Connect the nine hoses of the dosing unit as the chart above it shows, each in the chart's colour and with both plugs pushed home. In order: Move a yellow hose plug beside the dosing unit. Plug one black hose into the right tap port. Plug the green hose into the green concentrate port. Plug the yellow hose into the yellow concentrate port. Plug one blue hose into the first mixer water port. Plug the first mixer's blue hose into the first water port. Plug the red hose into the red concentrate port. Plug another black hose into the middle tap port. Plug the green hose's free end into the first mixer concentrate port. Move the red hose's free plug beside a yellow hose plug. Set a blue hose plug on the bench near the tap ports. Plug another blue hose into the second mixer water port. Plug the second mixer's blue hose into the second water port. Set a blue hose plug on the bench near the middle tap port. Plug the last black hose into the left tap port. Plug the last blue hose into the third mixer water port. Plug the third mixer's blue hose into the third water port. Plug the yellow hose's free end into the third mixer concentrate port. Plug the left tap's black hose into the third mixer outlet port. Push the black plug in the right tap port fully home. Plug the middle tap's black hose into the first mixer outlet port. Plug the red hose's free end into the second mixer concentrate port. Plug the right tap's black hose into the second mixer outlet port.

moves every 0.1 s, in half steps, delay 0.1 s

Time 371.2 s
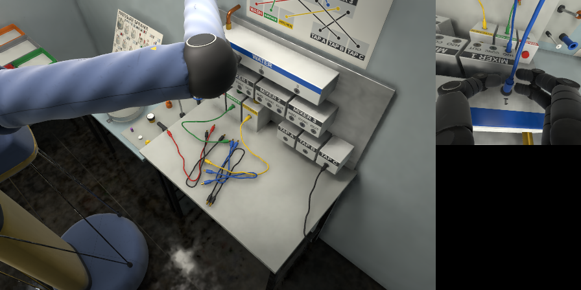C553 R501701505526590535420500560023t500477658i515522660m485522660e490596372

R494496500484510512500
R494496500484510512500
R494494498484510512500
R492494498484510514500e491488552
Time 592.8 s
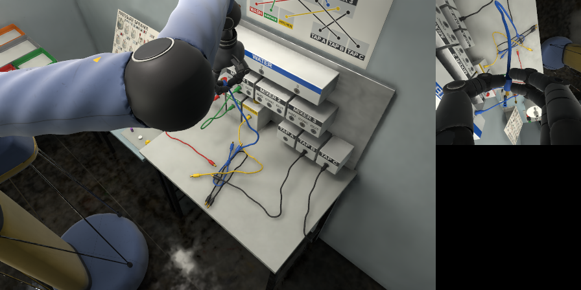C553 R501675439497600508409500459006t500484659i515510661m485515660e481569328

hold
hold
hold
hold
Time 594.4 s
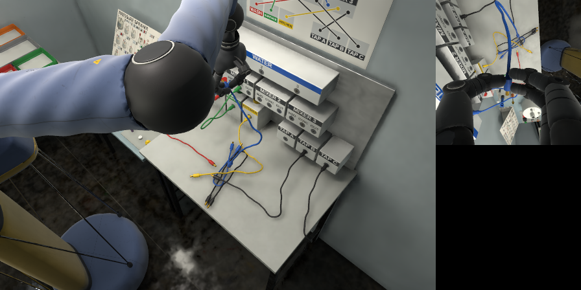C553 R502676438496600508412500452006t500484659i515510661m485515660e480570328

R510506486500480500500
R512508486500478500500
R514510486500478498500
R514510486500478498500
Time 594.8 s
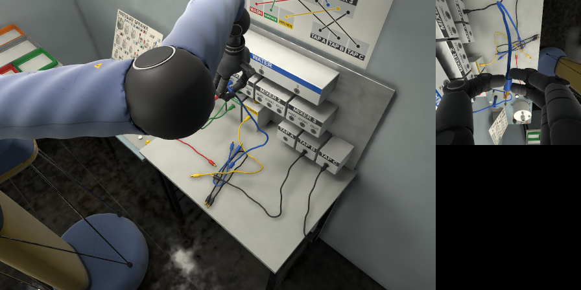C553 R505678435494600508420500440006t500484659i515510661m485515660e480571326

R514510484500478500500e500502498
R514510484500476500500
R516510484500476498500
R514512484500478498500
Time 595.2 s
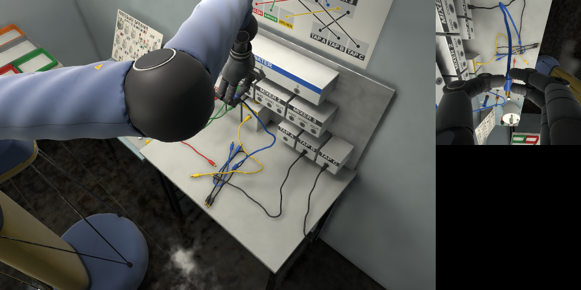C553 R509681432493600507432500427006t500484659i515510661m485515660e480571326

R514512484500478498500
R514514482500478500500
R514516482498478500500
R514520484498478498500
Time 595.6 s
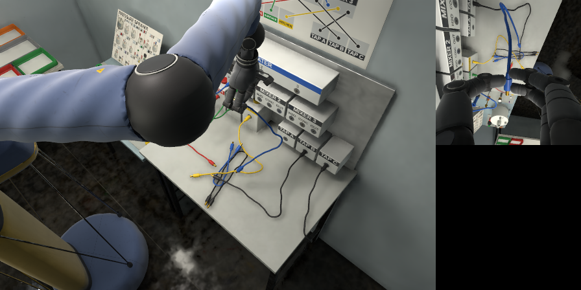C553 R513685428492600506445500417006t500484659i515510661m485515660e480572325

R514522486500478498500
R514524484500478500500
R514528484500478500500e504508504
R512530486500480498500
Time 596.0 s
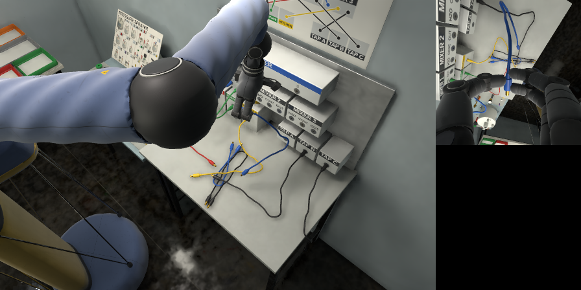C553 R517690424491600504459500409006t500484659i515510661m485515660e481574325

R510526488500482498500
R508520488500486498500
R506516490500488498500
R504514492500490500500
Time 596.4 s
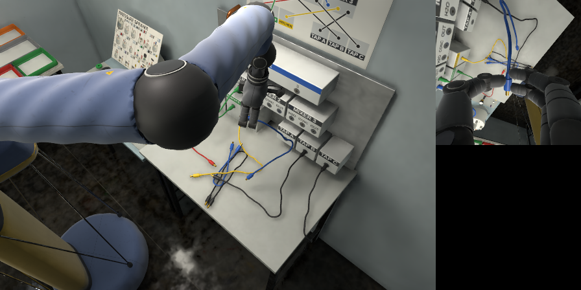C553 R519696422492600503471500404006t500484659i515510661m485515660e482575326

R502510494500492500500
R500506496
R498500498500498498500
hold
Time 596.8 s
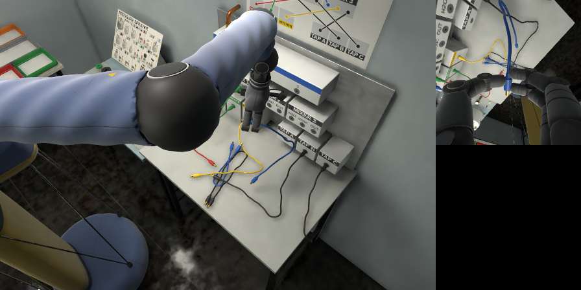C553 R521699420491600502476500403006t500484659i515510661m485515660e482577326

R496496500
R496496500500500500500
hold
hold
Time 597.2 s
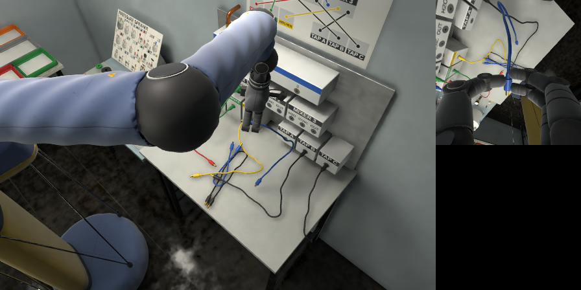C553 R521699420491600503476500403006t500484659i515510661m485515660e482577326

hold
hold
hold
hold
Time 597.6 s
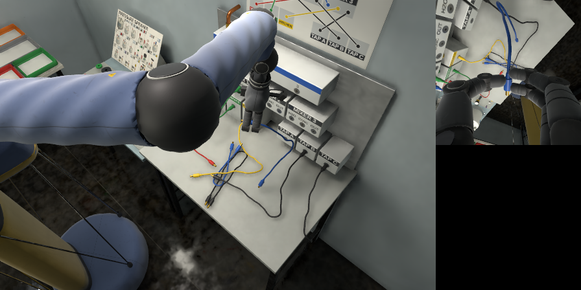C553 R521699420491600503476500403006t500484659i515510661m485515660e482577326

hold
hold
hold
hold
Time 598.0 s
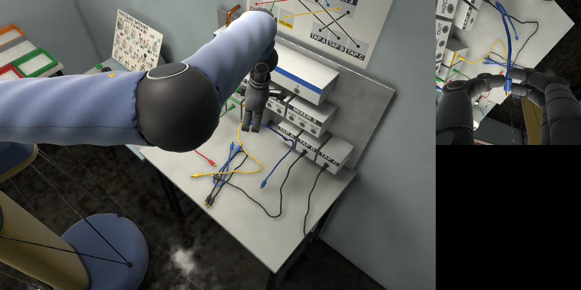C553 R521699420491600503476500403006t500484659i515510661m485515660e482577326

hold
hold
hold
hold
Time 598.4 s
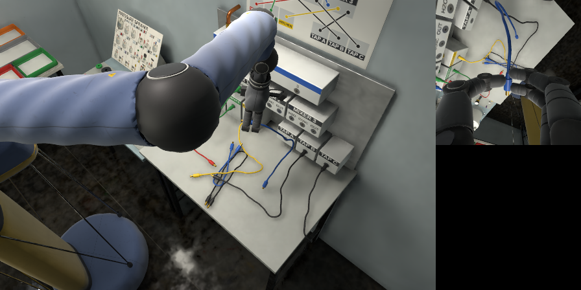C553 R521699420491600503476500403006t500484659i515510661m485515660e482577326

hold
hold
hold
hold
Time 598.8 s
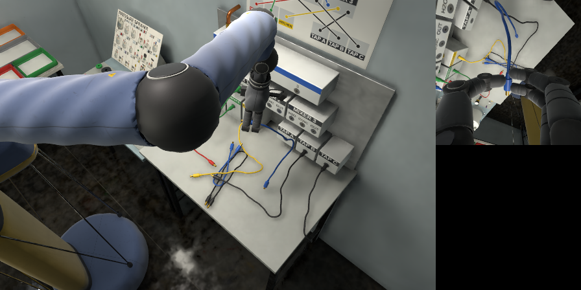C553 R521699420491600503476500403006t500484659i515510661m485515660e482577326

hold
hold
hold
hold
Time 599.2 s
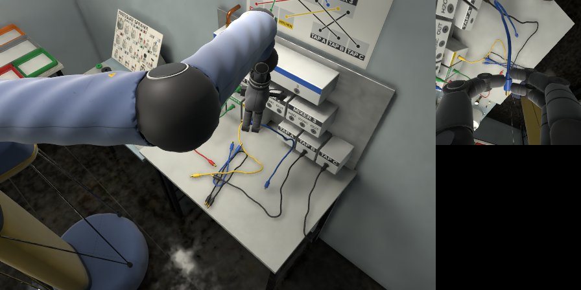C553 R521699420491600503476500403006t500484659i515510661m485515660e482577326

hold
hold
hold
hold
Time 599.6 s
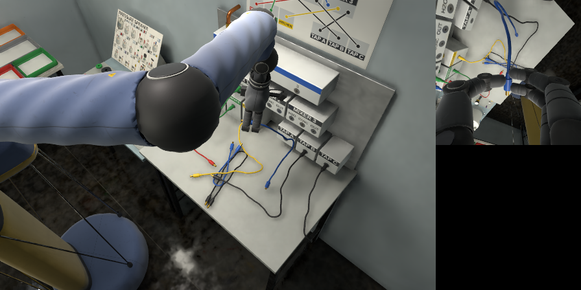C553 R521699420491600503476500403006t500484659i515510661m485515660e482577326

hold
hold
R498506502
R500516504500502500500
R500526508500504500500
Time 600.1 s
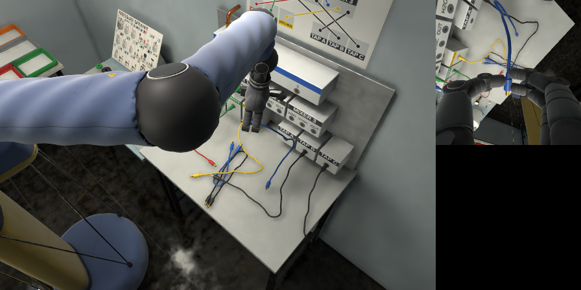C553 R521699420491600503476500403006t500484659i515510661m485515660e482577326

R502530512500508500500
R500534516500512500500
R498532518500516500500
R498528520500520498500e510540514
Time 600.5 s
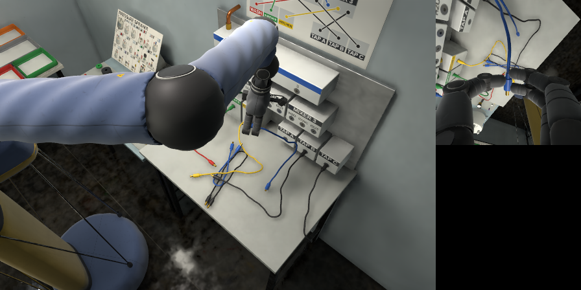C553 R522707423491600503471500404006t500484659i515510661m485515660e484581329

R498524520500522498500
R498520522500524498500
R497516526500524498500
R494514524500522500500
